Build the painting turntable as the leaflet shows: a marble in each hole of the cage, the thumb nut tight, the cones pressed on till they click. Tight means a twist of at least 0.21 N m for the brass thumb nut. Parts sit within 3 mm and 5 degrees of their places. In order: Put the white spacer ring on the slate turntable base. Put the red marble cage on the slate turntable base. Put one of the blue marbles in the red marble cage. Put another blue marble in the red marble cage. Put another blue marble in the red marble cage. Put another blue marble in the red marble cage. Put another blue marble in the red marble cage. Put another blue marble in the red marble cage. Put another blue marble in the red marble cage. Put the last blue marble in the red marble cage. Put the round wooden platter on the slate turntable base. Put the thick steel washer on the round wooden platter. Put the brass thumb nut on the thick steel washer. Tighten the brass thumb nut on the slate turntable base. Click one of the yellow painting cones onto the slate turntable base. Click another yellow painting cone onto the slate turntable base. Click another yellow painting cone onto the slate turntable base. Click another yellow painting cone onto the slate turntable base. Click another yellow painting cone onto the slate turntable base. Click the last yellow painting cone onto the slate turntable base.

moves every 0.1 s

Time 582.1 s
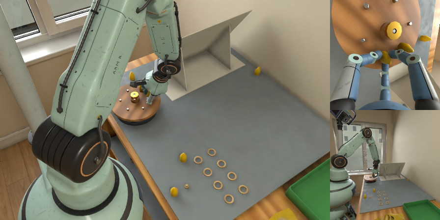C549 R479688432471591528521478595018t500484646i514509646m485509646e481551383

hold
hold
hold
R500496500
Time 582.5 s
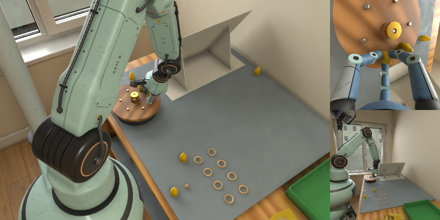C549 R479688431471591528521478595018t500484646i514509646m485509646e481551383

R500492500
R499494500
hold
hold
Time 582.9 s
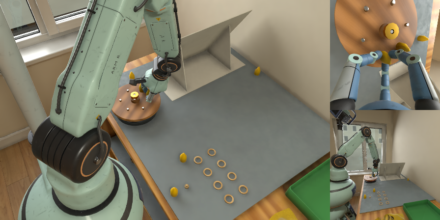C549 R479686431471591528521478595018t500484646i514509646m485509646e480549382

hold
R501501501499500500500
R501502502
hold
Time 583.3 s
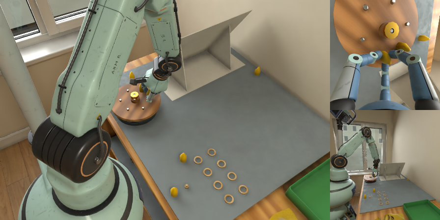C549 R479686432471592527521479595018t500484646i514509646m485509646e481550383

R501500500500500501500
hold
R500500500
Ri468485477m532483476
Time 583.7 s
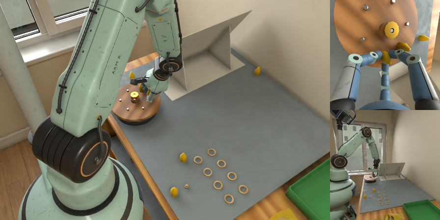C549 R479686432470591527521479595018t500484646i514509646m485509646e481550383

R500502500
R500503500
R500503500
R500504500
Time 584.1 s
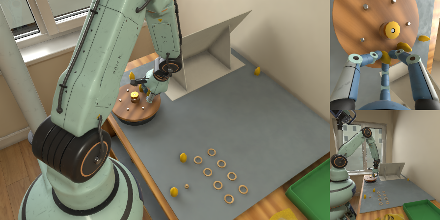C549 R479687432470591527521479595018t500484646i514509646m485510646e481551383

R500505501
R501504501
R500502500
hold
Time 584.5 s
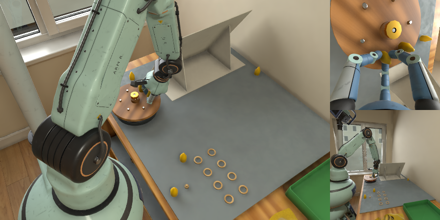C549 R479689432470591527521479595018t500484646i514509646m485510646e482552384

hold
hold
R500503500
R500506500
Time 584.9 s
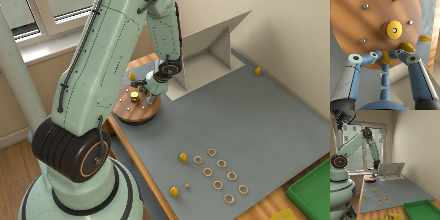C549 R479689432470591527521479595018t500485646i515509646m485510646e482552384

R500508500
R500509500
R500509500t500522487i469481477m529481478
hold
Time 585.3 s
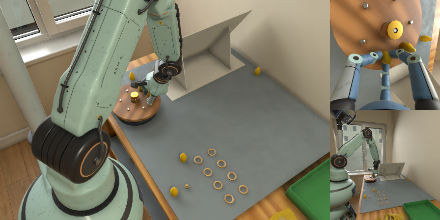C549 R479690432470591528521478595018t500485645i516509646m486511646e483553385

hold
R500503501
R500498500
R500498500
